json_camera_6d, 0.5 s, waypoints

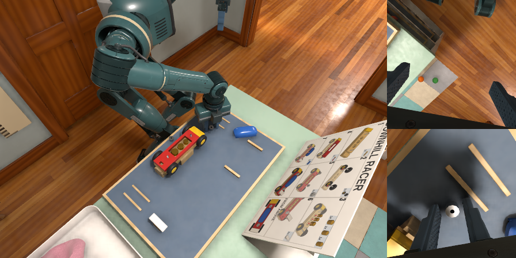R 63 -8 896, 0 59 81, 94 -27 19, 31. L 105 -402 894, 0 59 81, 20 -79 58, 110. Base. Camera 758, 0 -59 -81
{"right": {"position": [0.063, -0.008, 0.896], "rotation": [-0.329, -0.763, 0.556, 0.944, -0.268, 0.190], "gripper": 0.031}, "left": {"position": [0.105, -0.402, 0.894], "rotation": [-0.980, -0.159, 0.119, 0.199, -0.792, 0.577], "gripper": 0.110}, "base": [0.000, 0.000, 0.000]}

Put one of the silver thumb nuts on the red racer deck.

{"right": {"position": [0.064, -0.008, 0.896], "rotation": [-0.334, -0.762, 0.556, 0.943, -0.272, 0.193], "gripper": 0.012}, "left": {"position": [0.105, -0.402, 0.894], "rotation": [-0.980, -0.159, 0.119, 0.199, -0.792, 0.577], "gripper": 0.110}, "base": [0.000, 0.000, 0.000]}
